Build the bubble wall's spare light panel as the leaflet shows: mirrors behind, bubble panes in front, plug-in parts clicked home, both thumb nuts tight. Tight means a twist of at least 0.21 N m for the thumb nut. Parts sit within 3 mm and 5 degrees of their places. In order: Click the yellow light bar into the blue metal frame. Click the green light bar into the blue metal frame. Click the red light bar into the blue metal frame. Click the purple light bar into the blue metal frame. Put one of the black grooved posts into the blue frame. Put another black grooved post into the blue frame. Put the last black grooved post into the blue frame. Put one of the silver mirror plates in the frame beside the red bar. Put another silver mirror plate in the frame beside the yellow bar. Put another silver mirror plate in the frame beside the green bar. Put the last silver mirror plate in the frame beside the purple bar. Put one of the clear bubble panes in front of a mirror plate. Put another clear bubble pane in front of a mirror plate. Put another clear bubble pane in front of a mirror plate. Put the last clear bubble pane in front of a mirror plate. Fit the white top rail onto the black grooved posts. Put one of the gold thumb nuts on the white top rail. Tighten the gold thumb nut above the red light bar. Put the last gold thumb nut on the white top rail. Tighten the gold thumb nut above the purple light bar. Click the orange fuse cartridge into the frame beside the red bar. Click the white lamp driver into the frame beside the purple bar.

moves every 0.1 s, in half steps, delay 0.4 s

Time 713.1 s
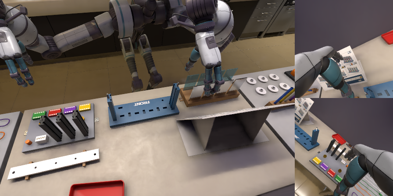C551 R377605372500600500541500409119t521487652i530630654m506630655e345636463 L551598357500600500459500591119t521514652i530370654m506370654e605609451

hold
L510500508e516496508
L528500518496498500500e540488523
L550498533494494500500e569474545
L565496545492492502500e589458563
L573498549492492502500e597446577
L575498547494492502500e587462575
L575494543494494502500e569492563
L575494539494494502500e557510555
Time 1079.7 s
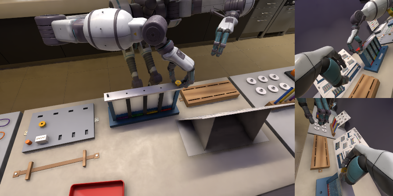C551 R538617373503600499590497456019t521536652i530574654m505578654e402577409 L587605414483589458533545583031t521468653i530417655m506416655e666592553

R502500500498572502500e562452497
R500500500498572502500e570454495
R500498500498574502500e578456495
R500498500500570504500e580462497
R500500500500562504500e572470497
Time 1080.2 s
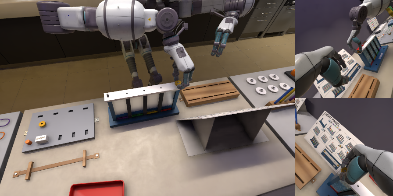C551 R539617372502600498542497409019t521537653i530574654m506579655e410566410 L587605414483589458533545583031t521468653i530417655m506416655e666593552

R500498502500550504500e560484497
R500498502500536502500e542508489
R500500504500522502500e526532478
R498500504500512502500e516528482
R498500504500506502500m500492497e510516490
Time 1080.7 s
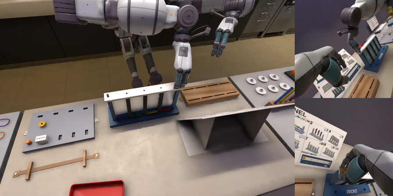C551 R539617371501600497479498402019t522537653i530575654m506579655e428556409 L587605414483589458533545583031t521468653i530417655m506416655e666592552

hold
R500500504
hold
hold
Rt500510497i500492497m501494497
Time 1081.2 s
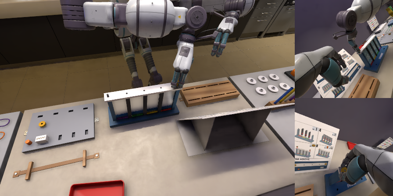C551 R539617371500600497460497408019t522537653i530575654m506579655e435561405 L587605414483589458533545583031t521468653i530417655m506416655e666592553

Rt500504499i500497499m500497499
Rt500499500i500501500m500500501
Rm500501500
Rt500499500
Rt500499500i499500500m500501499
Rt500497500i500501500m500502500
Rt500494500i500507500m500506500
Rt499493500i500512499m500507499
Ri499511499m500505499
Ri500504500m500502500
hold
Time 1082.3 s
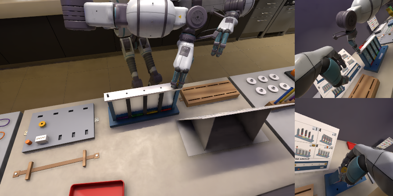C551 R539617371499600497460497408024t522535653i530578655m505582655e435561405 L587605414483589458533545583031t521468653i530417655m506416655e666592553

Rt500500501
R500498500500488500500m500499500
R500498500500472500500
R498500502500452500500
R496502502500434500500e426528505
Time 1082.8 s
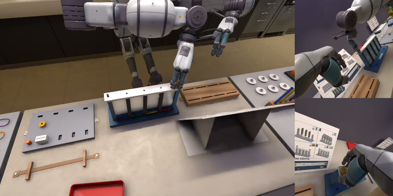C551 R539617372499600497460497408040t522528653i530589654m505588654e435561405 L587605414483589458533545583031t521468653i530417655m506416655e666592553

R496500502500418498500e410544505
R496500502500406498500e404552509
R496498502500406498500e410552511
R496500502502410498500e424532517
R498500502502416496500e440522517
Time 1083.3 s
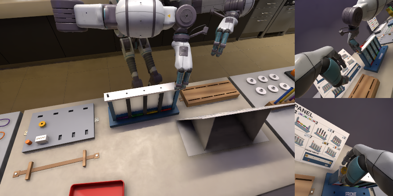C551 R539617372499600497501497400039t522528654i530588654m505588654e425563406 L587605414483589458533545583031t521468653i530417655m506416655e666592553

R498498502502420496500e456534507
R496498500502424496500e474544498
R496498498502424496500e488546492
R496500498502424498500e506546484
R498500498502424498500e522544478
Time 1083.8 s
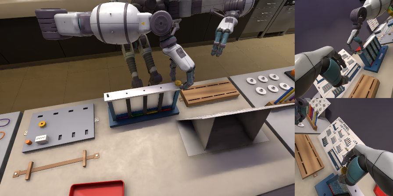C551 R538617373501600497575498434039t522528654i530588654m505588654e405573409 L587605414483589458533545583031t521468653i530417655m506416655e666592553

R500500498502422500500e536540474
R498502498502418500500e552536471
R500500498504410500500e572530467
R500502498504406502500e592526465
R502502498502414502500e594516469
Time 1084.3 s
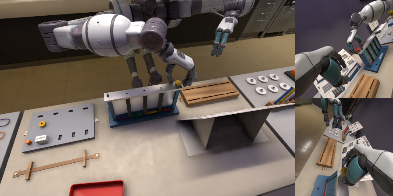C551 R537616373503600499600497507039t522528654i530588654m505588654e406586405 L587605414484589458533545583031t521468653i530417655m506416655e666592552

R502502498502426502500e586512477
R500500498500444502500
R500502500500462502500t499502499m500499500
R500502500500476502500t499505500i500496500m500495500
R500500498502488504500
